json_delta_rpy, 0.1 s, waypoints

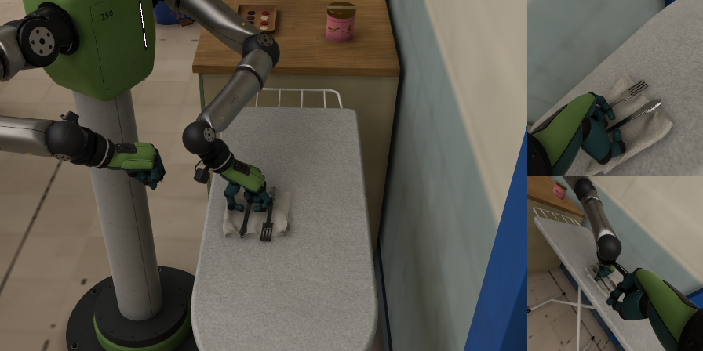R 411 -273 1041, 14 22 -97, 55 80 25, 0, tips 9 48 122, 21 46 124, 6 44 68, -10 42 60, -22 40 54. L 528 -92 880, 1 0 -100, -88 -47 -1, 10, tips 18 -29 106, 18 -65 108, 6 -44 73, -10 -41 64, -22 -40 58. Camera 1206 -1059 1924, -43 65 -62, 84 54 -1

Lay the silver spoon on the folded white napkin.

{"right": {"position": {"x": 0.4, "y": 0.2, "z": -0.3}, "rotation": {"roll": 0.0, "pitch": -0.1, "yaw": 0.2}, "grip": 0.01, "thumb": {"thumb_x": 2.7, "thumb_y": -1.2, "thumb_z": 1.3}, "index": {"index_x": -0.7, "index_y": 1.3, "index_z": 0.3}, "middle": {"middle_x": 0.0, "middle_y": 0.2, "middle_z": -0.1}, "ring": {"ring_x": -0.1, "ring_y": 0.4, "ring_z": -1.0}, "little": {"little_x": 0.1, "little_y": 0.6, "little_z": -0.7}}, "left": {"position": {"x": 0.0, "y": 0.0, "z": 16.2}, "rotation": {"roll": 0.0, "pitch": 0.0, "yaw": -0.5}, "grip": 0.13, "thumb": {"thumb_x": -1.0, "thumb_y": 1.7, "thumb_z": 0.0}, "index": {"index_x": -1.0, "index_y": -0.6, "index_z": 0.0}, "middle": {"middle_x": 0.0, "middle_y": 0.8, "middle_z": 1.6}, "ring": {"ring_x": 0.0, "ring_y": 1.0, "ring_z": 1.6}, "little": {"little_x": 1.0, "little_y": 1.0, "little_z": 1.0}}}
